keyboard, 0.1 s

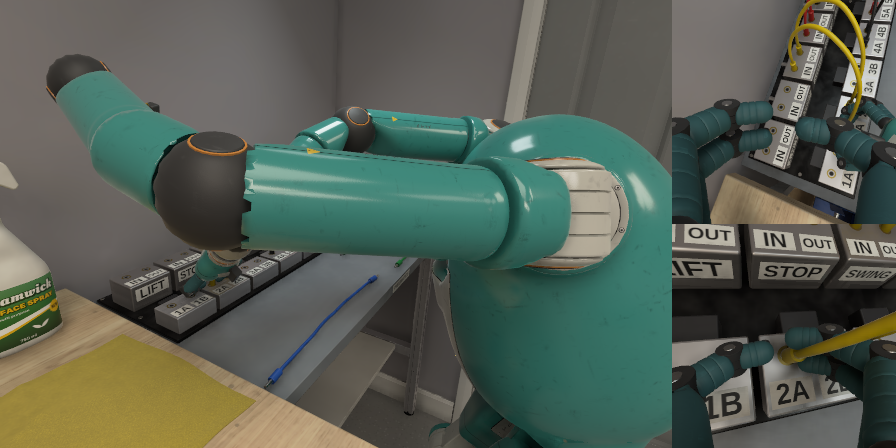R -246 362 674, -44 69 57, 58 -27 77, 12, tips 0 -16 130, 12 9 128, -12 18 131. L -315 166 657, -3 70 71, 94 27 -22, 16, tips 0 17 129, 12 -16 131, -12 -16 131. Base. Camera 1262, 1 33 94, 100 -3 0

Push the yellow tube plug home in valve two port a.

R> d2 r5 s2 z8 index 0 1 1 L> d1 r1 s1
